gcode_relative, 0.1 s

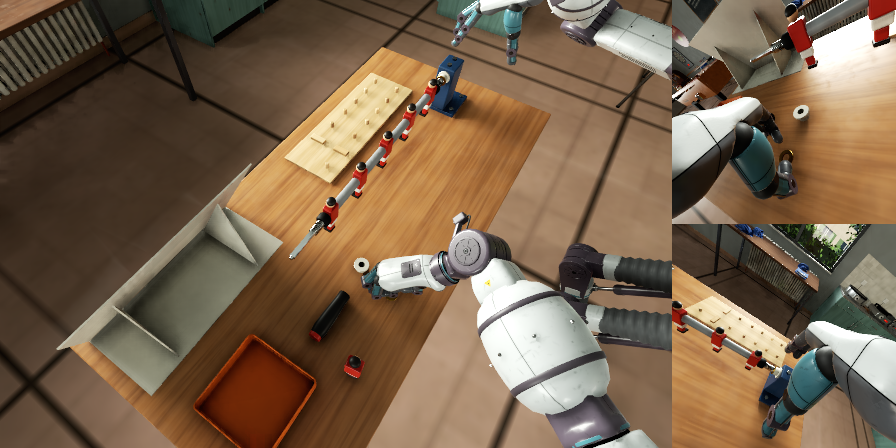R 689 -75 1064, 0 0 -100, 100 0 0, 119, tips 21 -14 152, 30 130 154, 6 130 155. L 582 504 815, 3 2 -100, -81 -58 -4, 21, tips 24 -28 133, 25 -85 135, 9 -54 92. Camera 502 851 1619, 30 -45 -84, -82 -57 1

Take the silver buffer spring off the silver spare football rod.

T2 G91 G1 X10.3 Y0.8 Z17.0 A-0.2 B0.1 C-1.8 S18.4
